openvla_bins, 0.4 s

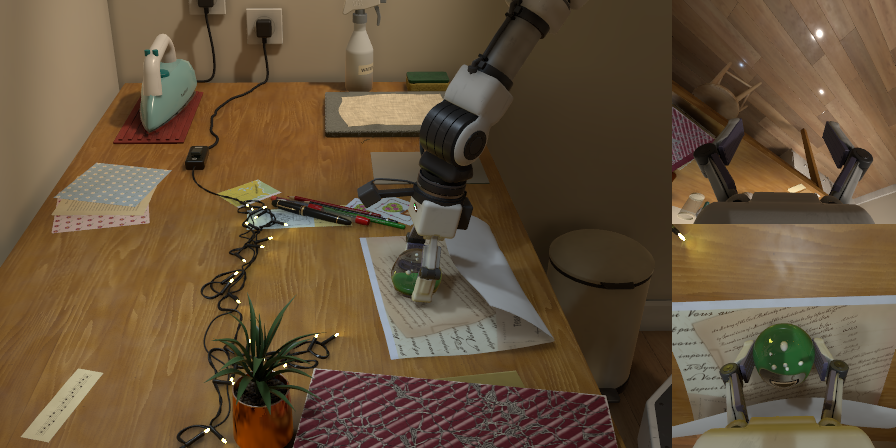R 112 76 1109, -17 87 46, -11 -48 87, 68. L 597 102 601, 0 88 48, 72 33 -61, 96. Camera 1366, 0 -88 -48

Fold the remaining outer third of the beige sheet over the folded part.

141 91 111 128 128 128 134 128 128 128 128 128 128 255
